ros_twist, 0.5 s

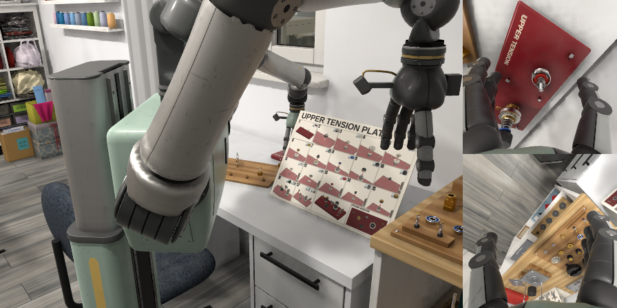R 467 -131 376, 0 0 -100, 0 100 0, 126, tips 0 -75 145, 23 74 147, 0 74 147, -23 74 147. L 318 809 54, 0 0 -100, 31 95 0, 116, tips 0 68 147, 23 -77 146, 0 -66 149, -23 -75 146. Base. Camera 261 -788 629, -12 93 -35, 99 11 -4

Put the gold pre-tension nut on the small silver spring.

right_twist: {linear: {x: 0.000, y: 0.000, z: 0.000}, angular: {x: 0.00, y: 0.00, z: 0.00}}
right_gripper: {position: 0.126}
right_thumb: {thumb_x: 0.000, thumb_y: 0.000, thumb_z: 0.000}
right_index: {index_x: 0.000, index_y: 0.000, index_z: 0.000}
right_middle: {middle_x: 0.000, middle_y: 0.000, middle_z: 0.000}
right_ring: {ring_x: 0.000, ring_y: 0.000, ring_z: 0.000}
left_twist: {linear: {x: 0.000, y: 0.000, z: 0.012}, angular: {x: 0.00, y: 0.00, z: 0.01}}
left_gripper: {position: 0.114}
left_thumb: {thumb_x: 0.000, thumb_y: -0.019, thumb_z: 0.001}
left_index: {index_x: 0.000, index_y: 0.015, index_z: 0.000}
left_middle: {middle_x: 0.000, middle_y: 0.013, middle_z: -0.001}
left_ring: {ring_x: 0.000, ring_y: 0.014, ring_z: 0.000}
cmd_vel: {linear: {x: 0.000, y: 0.000}, angular: {z: 0.000}}
